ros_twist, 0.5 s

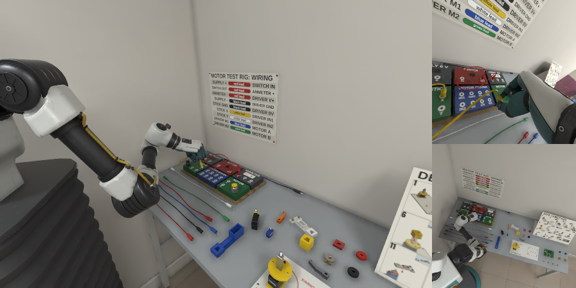R 352 -503 147, 9 -28 -96, -4 -96 27, 2, tips 15 33 124, 16 55 126, 6 44 67, -10 42 60, -21 40 54. Base. Camera -459 -511 580, 91 -7 -41, -11 -99 -7

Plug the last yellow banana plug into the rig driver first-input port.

twist: {linear: {x: 0.120, y: -0.039, z: 0.012}, angular: {x: 0.12, y: -0.69, z: -0.01}}
gripper: {position: 0.000}
thumb: {thumb_x: 0.000, thumb_y: 0.000, thumb_z: 0.000}
index: {index_x: 0.000, index_y: 0.000, index_z: 0.000}
middle: {middle_x: 0.000, middle_y: 0.000, middle_z: 0.000}
ring: {ring_x: 0.000, ring_y: 0.000, ring_z: 0.000}
little: {little_x: 0.000, little_y: 0.000, little_z: 0.000}
cmd_vel: {linear: {x: 0.000, y: 0.000}, angular: {z: 0.000}}
